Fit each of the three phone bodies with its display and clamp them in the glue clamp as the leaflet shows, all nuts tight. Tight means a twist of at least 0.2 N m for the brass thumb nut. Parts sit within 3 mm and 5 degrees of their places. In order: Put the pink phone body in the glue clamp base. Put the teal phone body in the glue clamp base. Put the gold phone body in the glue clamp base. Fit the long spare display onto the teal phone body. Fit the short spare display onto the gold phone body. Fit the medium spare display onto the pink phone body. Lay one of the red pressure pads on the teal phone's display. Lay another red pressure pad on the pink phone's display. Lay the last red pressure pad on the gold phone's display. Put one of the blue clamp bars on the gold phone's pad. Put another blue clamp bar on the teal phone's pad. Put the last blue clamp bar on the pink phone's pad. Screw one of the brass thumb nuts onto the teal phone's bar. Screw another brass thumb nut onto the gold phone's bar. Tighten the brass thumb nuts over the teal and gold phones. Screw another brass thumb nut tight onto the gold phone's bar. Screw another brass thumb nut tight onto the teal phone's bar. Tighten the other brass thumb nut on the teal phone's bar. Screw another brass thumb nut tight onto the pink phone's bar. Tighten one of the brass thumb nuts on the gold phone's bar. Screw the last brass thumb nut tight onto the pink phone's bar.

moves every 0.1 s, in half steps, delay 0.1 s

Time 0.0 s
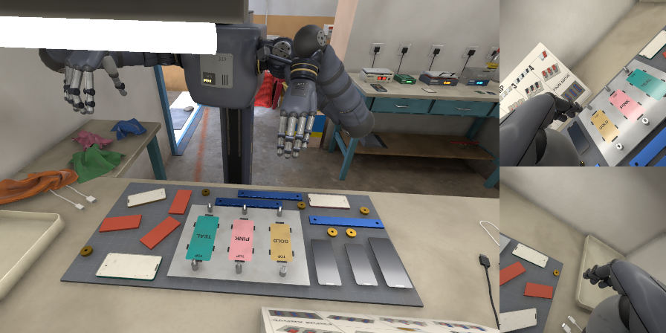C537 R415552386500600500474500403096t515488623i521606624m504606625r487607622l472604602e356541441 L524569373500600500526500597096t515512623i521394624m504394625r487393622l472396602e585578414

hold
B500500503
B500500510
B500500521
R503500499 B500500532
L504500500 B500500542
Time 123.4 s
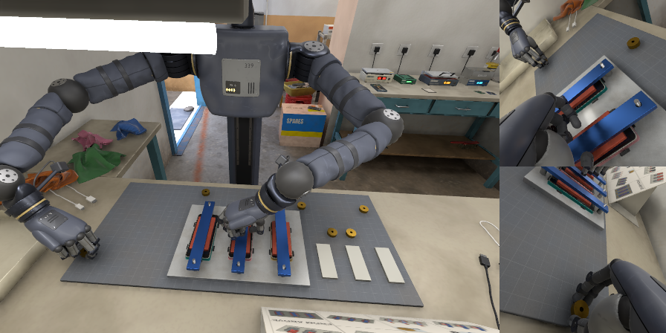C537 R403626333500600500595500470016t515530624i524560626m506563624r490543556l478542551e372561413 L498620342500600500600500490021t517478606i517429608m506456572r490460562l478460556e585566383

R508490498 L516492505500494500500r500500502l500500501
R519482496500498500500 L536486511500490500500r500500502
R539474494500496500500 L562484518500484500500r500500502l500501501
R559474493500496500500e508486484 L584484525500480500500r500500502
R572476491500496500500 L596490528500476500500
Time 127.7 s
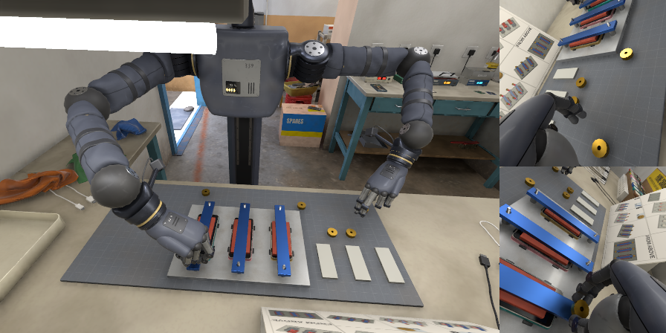C537 R472614323500600500599500485016t515530624i524560626m506563625r490543556l478542551e401558387 L588620369500600500573500568068t515492624i523409626m506410625r490460566l479460559e633542452

R500508500500506500500 L500506500t500494500i500511500m500512500
R500504500500532500500e477480509 L500504500t500497500i500512500m500510500
R498500499500560500500 L499504502t500498500i500505500m500505500
R497500501500572500500 Li500505500m500503500
R497502501500572500500 L498502499t500501500i500501500m500501500
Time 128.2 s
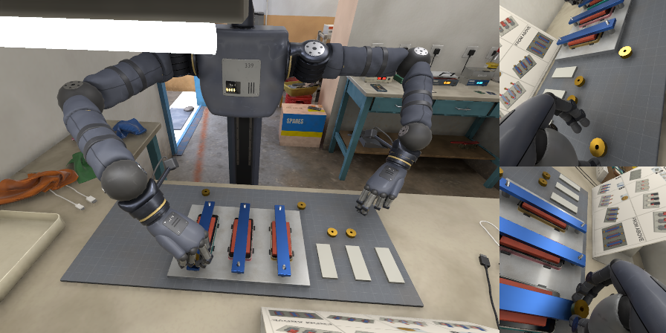C537 R472616323500600500591500458016t514531624i524560626m506564625r490543556l478542551e398555388 L588621370500600500573500568042t515482625i523424625m506425625r490460566l479460559e633542452

R497502501500568500500t503515495i498492497m499491496 Lt500496499i500504499m500504499r500500499l500500499
R494502501500566500500e492496505 Lt499500500i500501500m500501500r499500500l500501500
R494500501500548500500 Lt500494500i500503500m500502500r500500499
Lt500500501i500499500m500498500r500500501
R494502501499506502500t503513496m500490496
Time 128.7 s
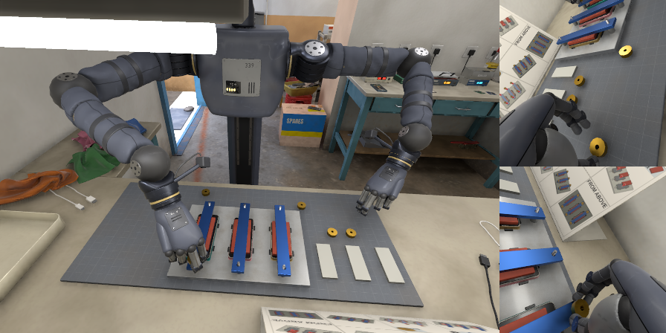C537 R472616323501600500558500418016t515532624i524561626m506564625r490543556l478542551e394550390 L588621369500600500573500568035t515478624i523428625m506428625r490460565l479461559e633542452

Lt500502500
R494500501
Rt502512497m500491497
R496502500500500500500t501505499i499496499m500496499 L501500506
R498502496498500499500t499500500i500501500m500501500 L501504513
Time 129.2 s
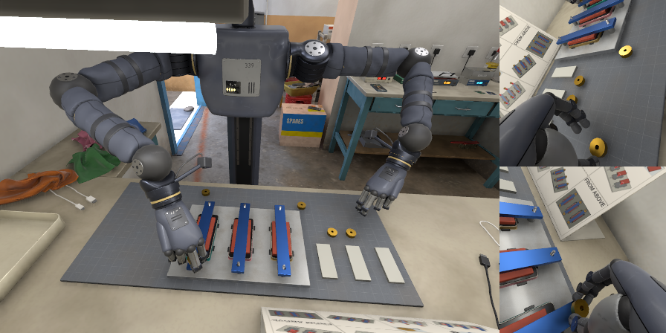C537 R472616323500600499557499418016t516531624i524561626m506564625r490543556l478542551e394550390 L588622369500600500573500568039t515480625i523427625m506426625r490460566l479461559e633542452

R501502491t500499500i500502500m500502500 L503510514
R504502486t500498500i500503500m500503500 L502518508
R517502485498496499500t500497499i500504500m500504500 L502520501
R530502486497490498500t498493499i500512500m500509500r500499502l500499501 L499520497
R534502488497486498500t498495499i500510500m500507500r500500504l500498505 L499514497
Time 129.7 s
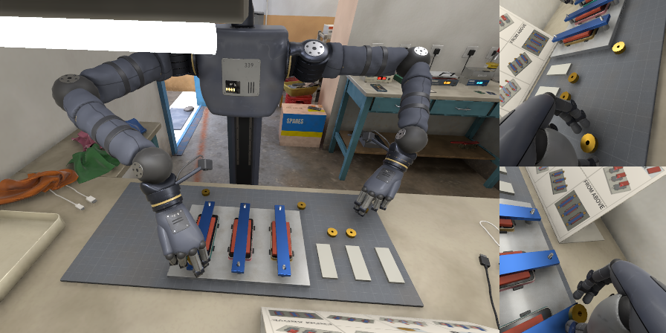C537 R474616321501600498558498419032t516520625i524566626m506568625r490543556l478542551e396551389 L589625371500600500574500568039t515480625i523427625m506426625r490460566l479461559e633542452

R529498488498484499500r500499505l500499504
R523498491498488499500r500499503l501498504
Rt500508500r500497504l501499504
Rt499510500l501500504
Rt498511499r500499503
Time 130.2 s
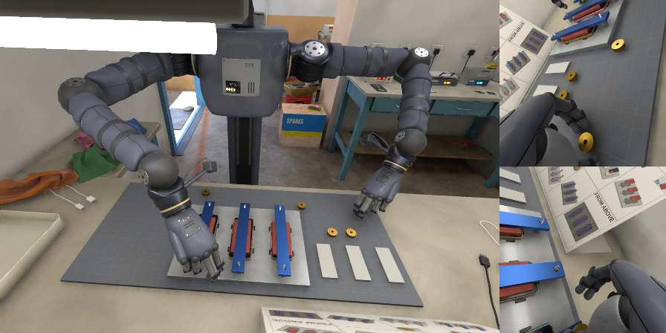C537 R479616319502600497565497424048t517512624i524575626m506574625r490540563l479539557e400552387 L589626371500600500573500568038t515480624i523427625m506426625r490460566l479461559e633542451

Rt497511499
Rt496510499r500501502l500500501
Rt495509499
R499498494 Lt500495500i500503500m500504500
R500498488500492500500t494505499 Lt500494500i500504500
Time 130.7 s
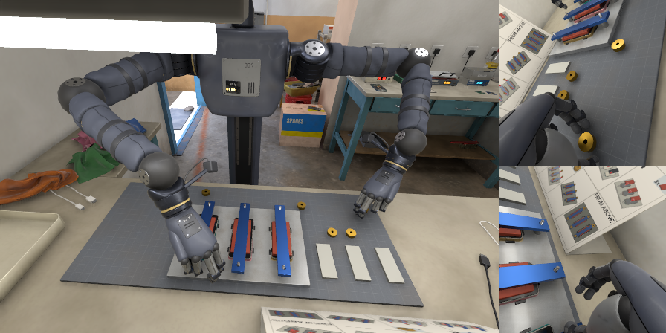C537 R480616319502600497565496424038t517521624i524575626m506574625r490540566l479539560e400552387 L589626371500600500573500568038t515480625i523427625m506426625r490460566l479461559e633542452

R503498481500486500500t494503499 L499500497m500504500
R499498476499484502500t493502500 Lt500495499i500504500m500504500
R491500477499484502500t493499500 Lt500495500i500504500m500504500
R485502483500484500500t493496500 Li500504500m500504500
R479502492500484500500t495493500 Lt500496500i500504500m500504500
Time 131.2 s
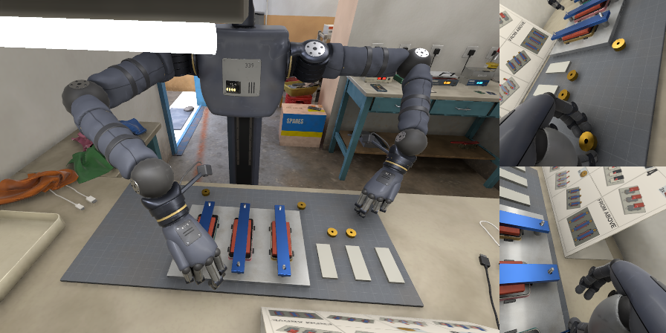C537 R480615315502600497574496432033t514527623i524575626m506574625r490540566l479539560e403553385 L589626371500600500573500568025t515473625i523433625m506433625r490460566l479461559e633542451

R480500502500484500500t498493501 Lt500495499i500504500m500504500
R481500507500486500500t501492501 Lt500500499i500499500m500504500
R491500506501490498500t502494501 L501500503m500504500
Rt503495501 Li500501500m500499500
Rt504497501 Lt500493499i500504500m500501499r500500499
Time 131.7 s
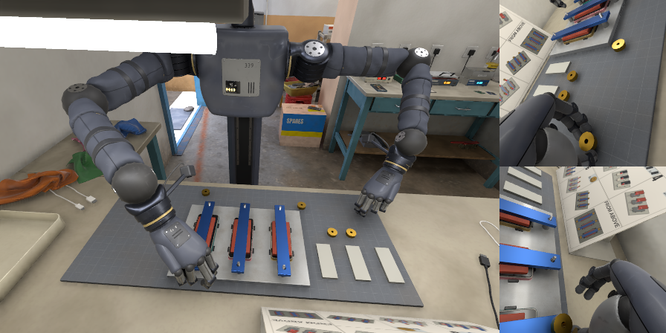C537 R475616315503600498581496441041t510518624i524575626m506574625r490540566l479539560e401556387 L589626371500600500574500568021t515472624i524434625m506439625r490460566l479461559e633542451

Rt505498500 L500500500t501489498i500505499m500503498r500500497l501500497
R500500504t505499500 L497498501t501493499m500503499
R497500512500494500500t506499500 L487486499t501493499i499505499m500503499r500500497
R494500520500488500500 L471470498t501491498m500504499r500500497l501500497
R499500528500486500500t507499500 L440460493499498502500t501490497i499506498r500500497
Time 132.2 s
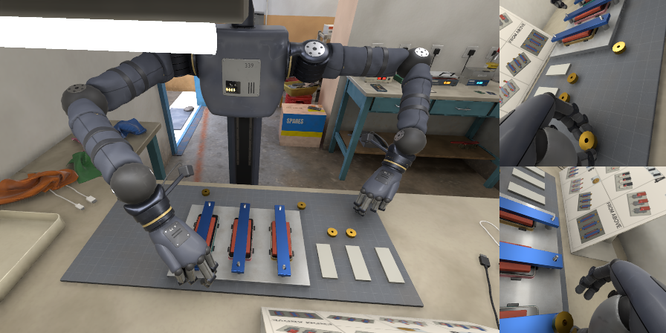C537 R475616316503600498583497444042t512518624i524575626m506574625r490540566l479539560e401556387 L587625371500600500573500568018t515470624i524436626m506438625r490460563l479461557e633542451

R505500529500486500500 L411460491t501489497i499507498m500505498r500500497l500500498
R513498527500486500500t508501501 L394466487500498500500r500500497l500500498
R522498521500484500500t507503500 L390472487i499507498l500499498
R527500513500484500500t505505500e511498493 L390474487500496500500
R527500503500486500500t501505500 L391474485r500499498l500499499e479532418
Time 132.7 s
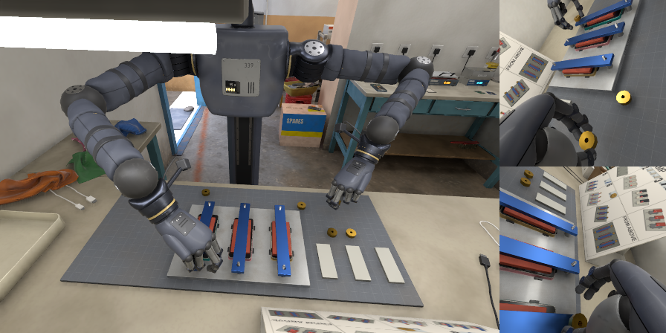C537 R477616322503600498590497456045t520514625i524575626m506574625r490540566l479539560e399557388 L562616368500600500573500569017t515469624i524436625m506439625r490460559l479461553e632547443

R523500493500486500500t499505500 L391478485
R517500487500484500500t497504500 L390482487499498502500
R509502482500484500500t496503500 L392492491500496500500t502489497r499499499l500499499
R501500479500486500500t494503499 L400496489500496500500
R491502477500486500500t492501499 L421504490
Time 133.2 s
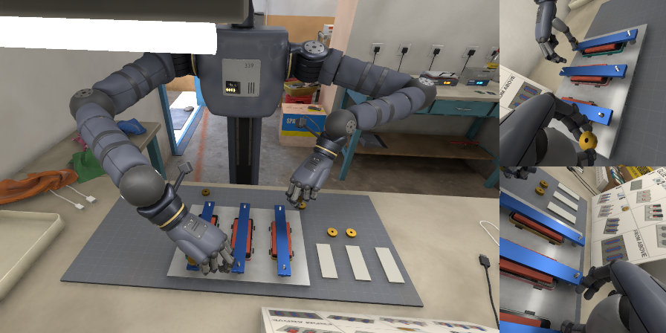C537 R482616320503600499595497469039t522521625i524575626m506574625r490540566l479539560e405558385 L534611364500600500570500571017t515469624i524436625m506439625r490459557l478459551e624557419

R484502480500486500500t491499500 L446510492m500505499r500498499l500499500
R486502489500490500500t491495500 L473510497
Rt493493501 Lt502488497
Rt496492501
Rt499492501
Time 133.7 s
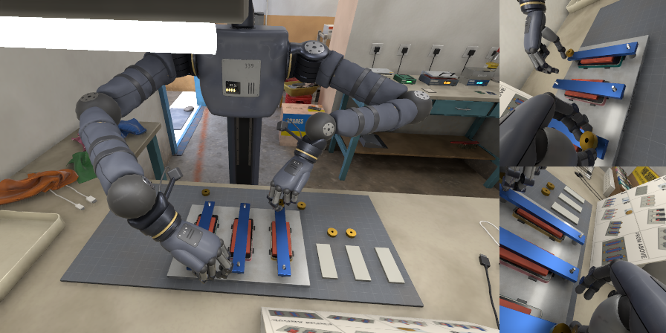C537 R481616317503600499597497476038t511522624i524575626m506574625r490540566l479539560e409560384 L524613363500600500570500571017t515470624i524436625m506439625r490457556l478458551e617562408

Rt501494500 L500498500i499508498
R500500500t503495500
R496500500500496500500t504496500 L502502501
R487500501500490500500t505497501 L503506502
R480500506500488500500t505497501 L503508502
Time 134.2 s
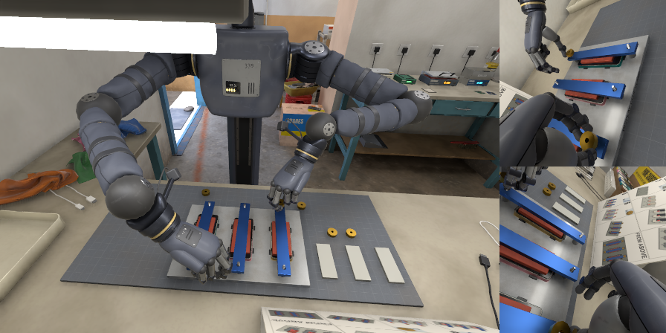C537 R480616317503600499598497478041t511518624i524575626m506574625r490540566l479539560e409560384 L524613363500600500570500571017t515470624i524436625m506439625r490457556l478458551e617562408

R475502513500486500500 L500510500
R480502520500486500500t505496501 L499510502
R486500526500484500500 L499508502t502486496m500505498
R495498527500486500500t506499500 L499504502500516500500i498508498e502484497
R504498524500488500500t505502500 L501502503500548500500t502484495m499506497
